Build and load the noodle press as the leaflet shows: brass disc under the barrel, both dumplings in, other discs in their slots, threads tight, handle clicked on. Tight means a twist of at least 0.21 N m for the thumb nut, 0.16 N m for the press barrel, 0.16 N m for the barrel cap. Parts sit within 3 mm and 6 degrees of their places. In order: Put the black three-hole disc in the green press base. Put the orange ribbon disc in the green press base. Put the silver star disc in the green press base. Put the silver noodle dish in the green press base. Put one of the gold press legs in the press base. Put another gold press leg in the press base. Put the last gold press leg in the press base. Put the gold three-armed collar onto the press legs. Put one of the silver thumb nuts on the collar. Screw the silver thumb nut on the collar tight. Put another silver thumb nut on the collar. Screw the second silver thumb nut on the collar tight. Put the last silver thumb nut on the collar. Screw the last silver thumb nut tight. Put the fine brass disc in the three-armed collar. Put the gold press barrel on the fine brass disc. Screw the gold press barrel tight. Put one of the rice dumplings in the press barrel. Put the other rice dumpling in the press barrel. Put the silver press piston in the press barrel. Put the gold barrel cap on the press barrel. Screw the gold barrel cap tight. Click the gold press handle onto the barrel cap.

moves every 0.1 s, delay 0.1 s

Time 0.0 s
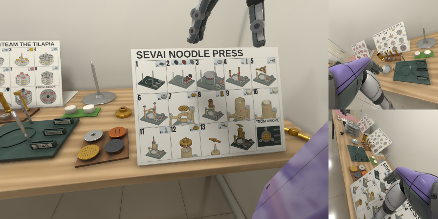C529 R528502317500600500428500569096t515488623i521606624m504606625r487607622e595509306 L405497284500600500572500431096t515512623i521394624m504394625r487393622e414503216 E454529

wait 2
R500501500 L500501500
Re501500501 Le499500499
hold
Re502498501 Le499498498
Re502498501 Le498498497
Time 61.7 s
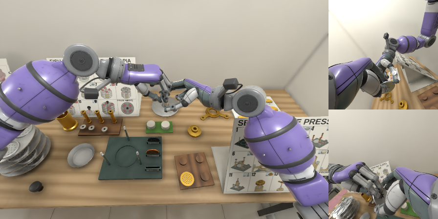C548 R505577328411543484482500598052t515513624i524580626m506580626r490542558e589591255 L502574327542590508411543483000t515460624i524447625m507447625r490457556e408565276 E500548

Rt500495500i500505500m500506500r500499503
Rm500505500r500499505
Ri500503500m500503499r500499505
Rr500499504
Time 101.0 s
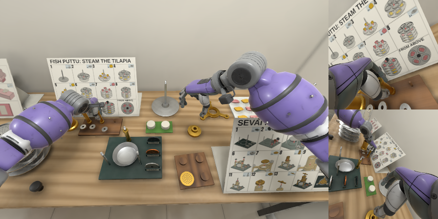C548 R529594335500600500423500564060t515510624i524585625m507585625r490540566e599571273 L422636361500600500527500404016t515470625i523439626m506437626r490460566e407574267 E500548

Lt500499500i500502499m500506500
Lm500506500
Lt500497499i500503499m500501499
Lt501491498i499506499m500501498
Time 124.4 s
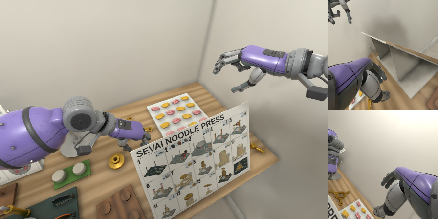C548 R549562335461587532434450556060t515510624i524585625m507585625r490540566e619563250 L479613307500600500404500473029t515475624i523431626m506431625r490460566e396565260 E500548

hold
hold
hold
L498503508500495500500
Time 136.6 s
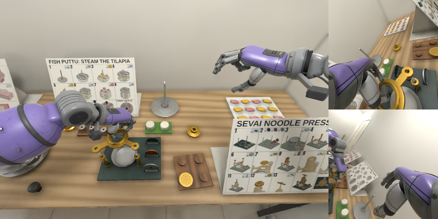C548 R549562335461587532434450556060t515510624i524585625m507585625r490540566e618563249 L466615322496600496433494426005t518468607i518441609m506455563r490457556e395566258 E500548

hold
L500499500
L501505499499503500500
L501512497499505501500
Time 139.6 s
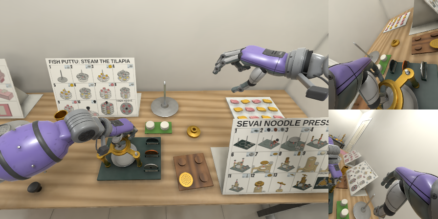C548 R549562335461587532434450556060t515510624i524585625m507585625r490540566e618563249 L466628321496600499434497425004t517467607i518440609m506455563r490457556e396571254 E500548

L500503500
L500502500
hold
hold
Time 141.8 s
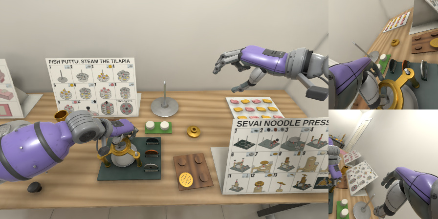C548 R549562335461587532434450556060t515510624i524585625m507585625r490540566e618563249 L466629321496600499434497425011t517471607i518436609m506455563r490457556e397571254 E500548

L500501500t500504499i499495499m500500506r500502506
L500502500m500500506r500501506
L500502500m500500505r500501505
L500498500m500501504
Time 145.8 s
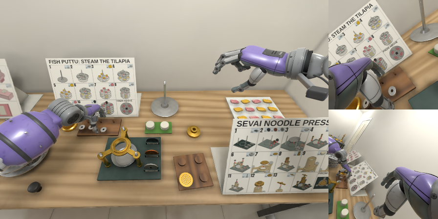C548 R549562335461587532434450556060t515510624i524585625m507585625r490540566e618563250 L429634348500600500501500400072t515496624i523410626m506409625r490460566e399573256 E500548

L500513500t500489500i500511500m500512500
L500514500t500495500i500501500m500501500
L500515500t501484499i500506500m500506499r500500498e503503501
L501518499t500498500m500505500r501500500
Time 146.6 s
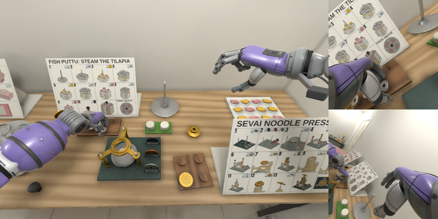C548 R549562335461587532434450556060t515510624i524585625m507585625r490540566e618563249 L429647347500600500501500400040t515479624i523424625m506424625r490460566e402577256 E500548

Lt499506501i500499500m500499501r500500501
Lt499510502
Lt500499501i501501501m500502501r500500501
Lt500495500i500503500m500504500
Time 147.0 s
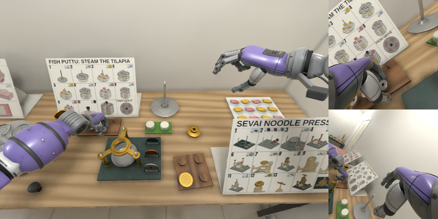C548 R549562335461587532434450556060t515510624i524585625m507585625r490540566e618563250 L429647347500600500501500400040t515480624i523425625m506425625r490460566e403577256 E500548

Lt500494500i500504500m500505500
Lt500494500i500505500m500505500
Lm500505500
Lt500495500i500505500m500505500
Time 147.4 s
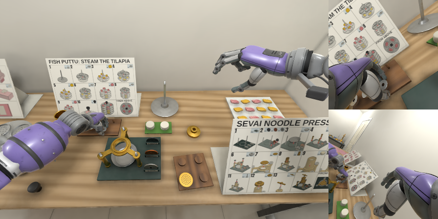C548 R549562335461587532434450556060t515510624i524585625m507585625r490540566e618563250 L429647347500600500501500400026t515472625i524430625m506432625r490460566e403577256 E500548

Lt500495500i500505500m500505500
Lt500500499i500505500m500499500
Lm500499500
Lt500492498i499502499m500504499r500500499
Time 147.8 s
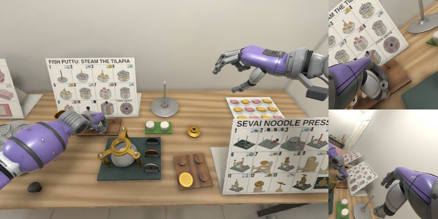C548 R549562335461587532434450556060t515510624i524585625m507585625r490540566e618563250 L429647347500600500501500400024t515472625i524434626m506433626r490460566e403577256 E500548

Lt501486497i499504498m500507498r500500497
Lt502483496i499507498m500508497
Lr500500497
L500499500t501485496m499508497r500500497
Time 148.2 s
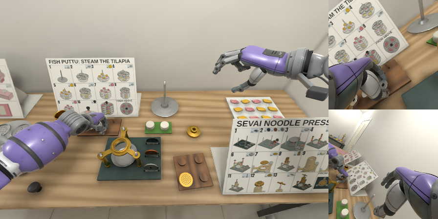C548 R549562335461587532434450556060t515510624i524585625m507585625r490540566e618563250 L429647347500600500501500400021t515470624i524435625m507434625r490460563e403577256 E500548

L500491501r500500497
L501480501r500500497
L505467499501501499500
L511460496500503499500r500499497
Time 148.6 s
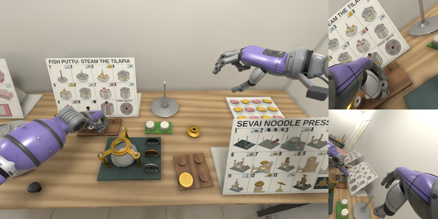C548 R549562335461587532434450556060t515510624i524585625m507585625r490540566e618563249 L430641347500600500501500400020t515469624i524435625m506434625r490460560e402576256 E500548

L518457492500506500500
L523454490500507500500
L527455488499508500500r500499499
L529458487499509500500
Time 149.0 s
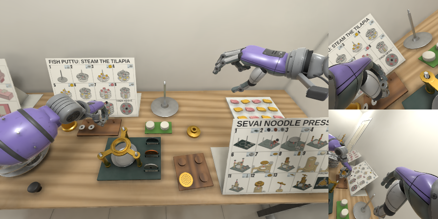C548 R549562335461587532434450556060t515510624i524585625m507585625r490540566e618563250 L439621343500600501491501400020t515469624i524435625m506434625r490458557e396569255 E500548

L532470485499509500500e498491506
L534482485500508500500t501486496r500499499e502498507
L534497485500507500500
L532509485499506499500
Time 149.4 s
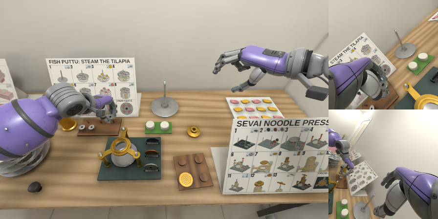C548 R549562335461587532434450556060t515510624i524585625m507585625r490540566e618563249 L451612338500600501481501402020t515469624i524435625m506434625r490457556e396567257 E500548

L525510489499504499500
L517508493500503500500
L509505496
hold
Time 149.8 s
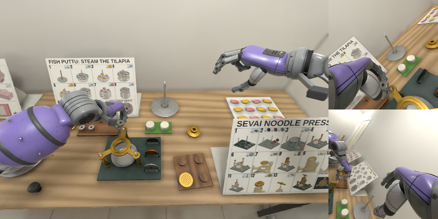C548 R549562335461587532434450556060t515510624i524585625m507585625r490540566e618563249 L460616334500600500475500403020t515469624i524435625m506434625r490457556e399571258 E500548

hold
L500500500
L500502499
L501505499
L501506499
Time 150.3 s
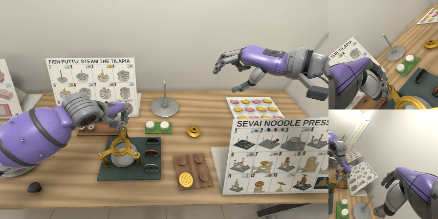C548 R549562335461587532434450556060t515510624i524585625m507585625r490540566e618563249 L461616333500600500475500403020t515469624i524435625m506434625r490457556e400572258 E500548

L501506499
L501505499
L501506499
L501506499
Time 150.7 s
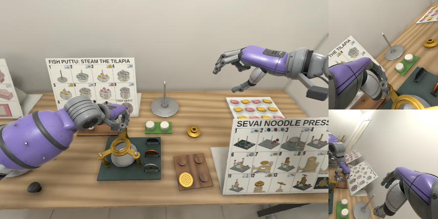C548 R549562335461587532434450556060t515510624i524585625m507585625r490540566e618563249 L461619333500600500475500403020t515469624i524435625m506434625r490457556e400573257 E500548

L500506500
L500506500
L500506500
L500504499
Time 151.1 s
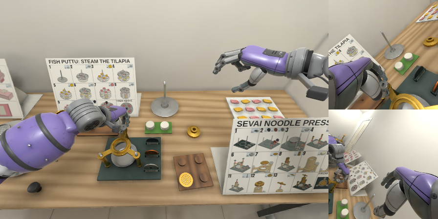C548 R549562335461587532434450556060t515510624i524585625m507585625r490540566e618563249 L461622333500600500475500403020t515470624i524435625m506434625r490457556e401574257 E500548

L500500500
hold
hold
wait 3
L501500499500521500500
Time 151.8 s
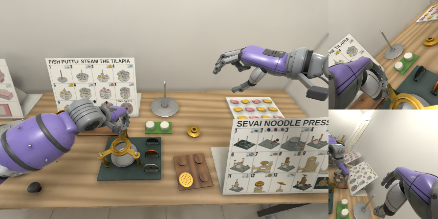C548 R549562335461587532434450556060t515510624i524585625m507585625r490540566e618563249 L461622333500600500475500403020t515470624i524435625m506434625r490457556e400574257 E500548

L501500499499542500500t501479493i498511497m500511496
L501500499500551499500t502474490i498513495m500514494e488471514
L501500500500549499500t503474490e493470521
L500500500500548499500i498511496
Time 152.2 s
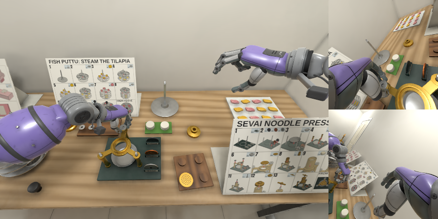C548 R549562335461587532434450556060t515510624i524585625m507585625r490540566e619563249 L461622333500600500428500431019t513469624i524437625m505434625r490457556e396563262 E500548

L501499500500547500500t505472489i498512496m501514495
L502499500500549499500t504471489
L502500500500551499500
L503500499500552499500t503473489i498511496m499513495
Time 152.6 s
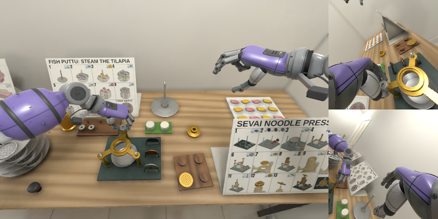C548 R549562335461587532434450556060t515510624i524585625m507585625r490540566e619563249 L461622333500600500401500483019t515470624i524437625m506435625r490457556e400562269 E500548

L503500499500553500500t502474491i498510497m499512496e538495538
L503500499499553501500t502476491m500511496
L503500498499551501500i498509497m500510496
L503500498499538500500t501477492i498508497m500509496
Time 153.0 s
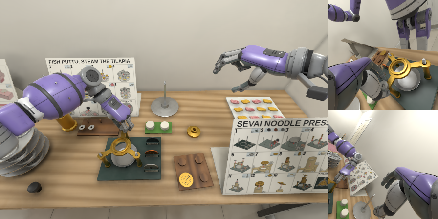C548 R549562335462587532434450556060t515510624i524585625m507585625r490540566e619563249 L461622333501600501416500554019t516470625i524437625m506435625r490457556e415561284 E500548

L503499498499519500500t500478493m500508497
Lt499477492i498508498
Lt499476492m500508497
L501500500500500500500
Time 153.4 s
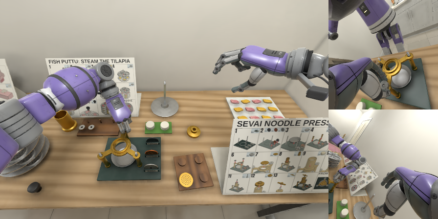C548 R549562335461587532434450556060t515510624i524585625m507585625r490540566e619563249 L461622333501600500439500579020t517471625i524437625m506436625r490457556e423559289 E500548

hold
L501500499
hold
hold
L500500500500500500500
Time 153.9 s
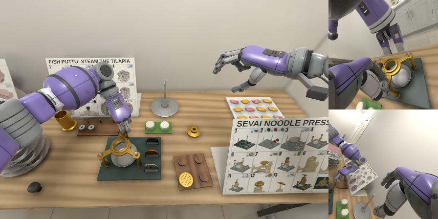C548 R549562335461587532434450556060t515510624i524585625m507585625r490540566e619563249 L461622334501600501439500579020t516470625i524436625m506435625r490457556e423559290 E500548

hold
hold
Lt498478492i498510496m500511495
L500500500
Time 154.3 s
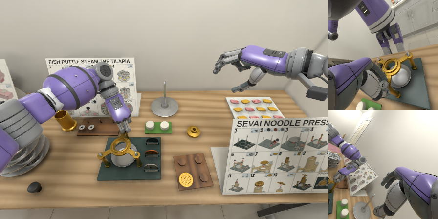C548 R549562335461587532434450556060t515510624i524585625m507585625r490540566e618563249 L460622334501600501439500579020t516470624i524436625m506434625r490457556e423559290 E500548

hold
hold
hold
L503500498t500484495i499507498m500508497
L504500497499499501500t500495499i500502500m500502500
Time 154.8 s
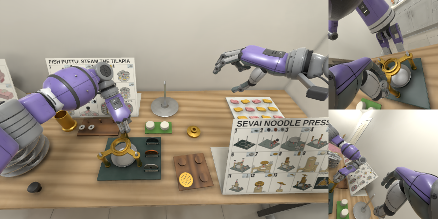C548 R549562335461587532434450556060t515510624i524585625m507585625r490540566e618563249 L460622334501600501439500579020t515469624i523436625m506434625r490457556e423559289 E500548

L504499498t500500499i500499500m500499500
L503499499499495501500t500500499i500498500m500498500
L502499499500476500500t499499500i500497500m500497500
L501500500500456500500t499499500i500497500m500496500
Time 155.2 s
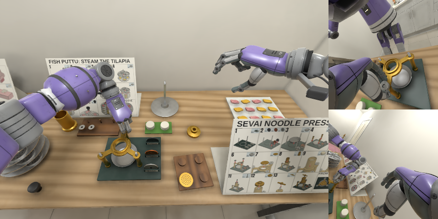C548 R549562335461587532434450556060t515510624i524585625m507585625r490540566e618563249 L461621333500600500436500577025t516474625i524435625m507434625r490457556e422560289 E500548

L499500499500445500500t499504499i500493500m500494500r500501502e457506465
L499500499500441500500t501505499r500501505
L500499499500442499500t501505499r500503506
L500501499500443499500t501502500r500502506
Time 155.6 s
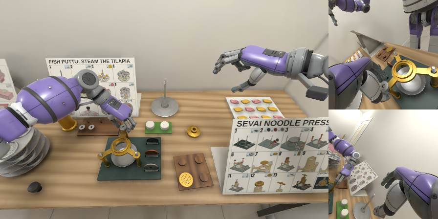C548 R549562335461586532434450556060t515510624i524585625m507585625r490540566e618563250 L461621334499600500402499517035t514478624i524429625m507428625r490458558e407562277 E500548

L500500500500447499500r500501505
L500500499501451499500e483502475
L501500499501453499500t500499500e494518475
L502500499501450500500r500500501e509538474
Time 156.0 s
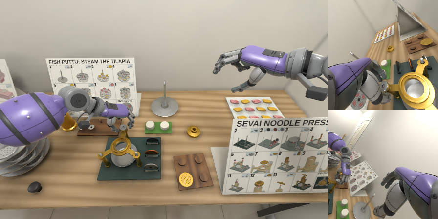C548 R549562335461587532434450556060t515510624i524585625m507585625r490540566e618563250 L461622333500600499422499437038t515480624i524428625m507427625r490460565e396565261 E500548

L500499500501447500500e521545478
L498499501501444500500
L499500501501442501500
L500500501500441501500
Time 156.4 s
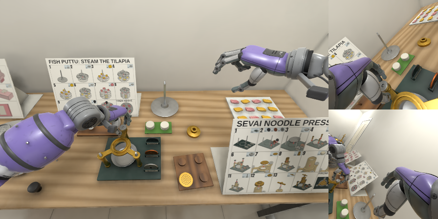C548 R549562335461587532434450556060t515510624i524585625m507585625r490540566e618563250 L461621333501600499477499403037t515480624i524428625m507427625r490460566e403578255 E500548

L500500501500440501500
L500500500500442502500
L501500499500448502500t500497500i500502500m500503500
L501500499499470502500t500491500i500508500m500509500
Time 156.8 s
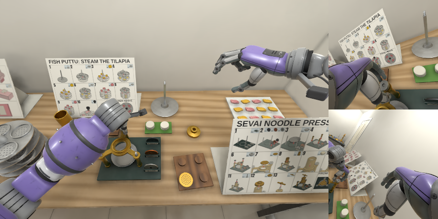C548 R549562335461587532434450556060t515510624i524585625m507585625r490540566e618563250 L461621333502600500557499418037t515480624i524427625m507427625r490460566e423591260 E500548

Lt500490500i500510500m500510500
Lt500495499i500501500m500502499
L500501499500508500500t501486496i499505499m499506497r500500498e490497499
L500501500500529500500t503473489i498511496m499512494r500500497
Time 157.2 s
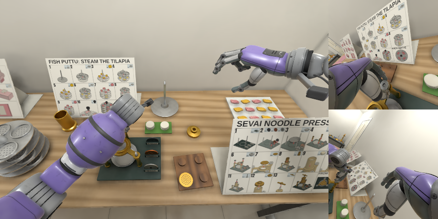C548 R549562335461587532434450556060t515510624i524585625m507585625r490540566e619563249 L461621333500600500576500435023t515471624i524433625m507433625r490460566e430592262 E500548

L500500500500548500500t503469486i498516494m499516493r500500497
L500500500500556500500t503468486i498517494m500517493r500500497e445476483
L500500500500558499500r500500497
L500500500500560499500r500500497
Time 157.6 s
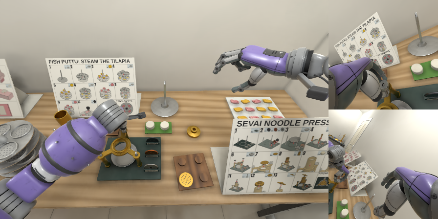C548 R549562335461586532434450556060t515510624i524585625m507585625r490540566e619563250 L461621333499600500520500402019t516469623i524435624m506434624r490460562e410584257 E500548

L501500500500559499500r500499497
L502500500500557499500
L502500500499555498500r500499498e481462519
L501500500499552498500e491466524
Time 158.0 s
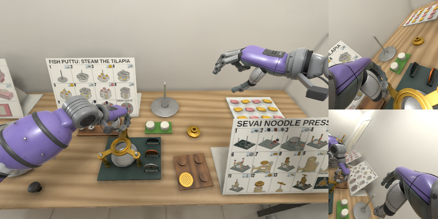C548 R549562335461587532434450556060t515510624i524585625m507585625r490540566e619563250 L461621333499600500440499420019t514469623i524436624m507434624r490459558e398569259 E500548

L501500501500549499500t506467485r500499498
L502500500500552499500
L502500500500556499500
L503500499499558499500
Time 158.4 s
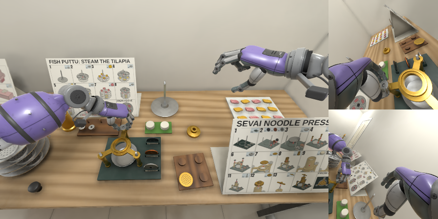C548 R549563335461587532434450556060t515510624i524585625m507585625r490540566e618563250 L461622334499600500402499481019t515470623i524436624m507435624r490458556e403564271 E500548

L503501499499558500500t504468485m499515494r500499499
L503501499499559500500
L503500498499558500500
L502500498499542500500
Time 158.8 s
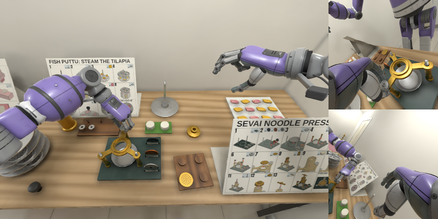C548 R549562335462587532434450556060t515510624i524585625m507585625r490540566e618563250 L461622334501600500420500559019t516470623i524436624m507436624r490457555e420562286 E500548

L502500498499521501500
hold
Lt502467485i497514495m499513495
L500500500500500500500
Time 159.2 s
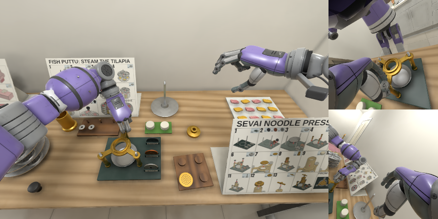C548 R549562335461587532434450556060t515510624i524585625m507585625r490540566e618563250 L461621334500600500439500579019t517470623i524436624m506436624r490457555e424561289 E500548

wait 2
L501500499t501468486i498516495
hold
L500500500500500500500
hold
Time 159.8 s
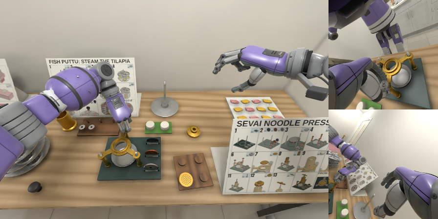C548 R549562335461587532434450556060t515510624i524585625m507585625r490540566e618563250 L461621334501600500439500579019t516470623i523435625m506436625r490457555e424561289 E500548

hold
hold
L502500499499499501500t500480493i499510497m500509497
L503500497t500497499i500502499m500502499
L503500497499499501500t500501500i500499500m500499500
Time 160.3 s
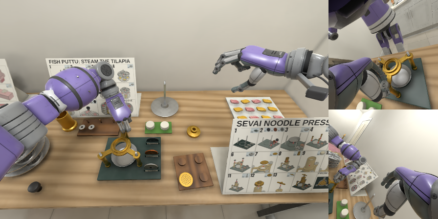C548 R549562335461587532434450556060t515510624i524585625m507585625r490540566e618563250 L461621334501600500439500579020t516470623i523435625m506436625r490457555e424561289 E500548

L502501498500495501500i500498500m500498500
L501501499500476501500t500499499i500497500m500497500
L500501499500455500500t500500499i500496500m500497500
L499501499500444500500t499505500i500493501m500494501r500501503e456510463
